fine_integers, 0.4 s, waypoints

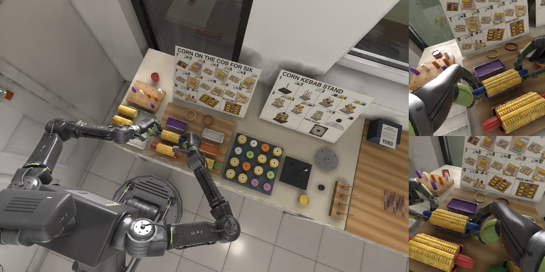R 471 -183 52, 2 52 -85, 100 -2 1, 14, tips 10 31 124, 23 60 125, 5 60 125, -10 43 56, -22 42 51. L 467 -43 53, 0 -43 -90, -100 1 0, 15, tips 8 -30 125, 23 -60 126, 5 -60 125, -10 -43 56, -22 -42 51. Base. Camera 241 -380 1159, 25 9 -96, 33 -94 0
47072,-18327,5162,-19297,-19053,-5577,1431,1026,3061,12411,2276,6015,12542,493,5967,12493,-980,4339,5581,-2210,4168,5055,46691,-4335,5349,19637,-19833,4450,1512,792,-2983,12459,2263,-6010,12628,475,-5980,12539,-979,-4260,5601,-2177,-4188,5129,0,0,0

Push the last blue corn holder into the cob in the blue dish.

47655,-14885,10118,-19298,-19085,-5591,2954,1256,2264,12405,2308,6915,12545,491,6999,12544,-980,4139,5881,-2210,4068,5455,49054,-1222,9658,19654,-19760,4533,2990,1368,-2403,12399,2362,-6885,12487,573,-6831,12508,-976,-4051,6359,-2059,-3941,5766,1,27,3
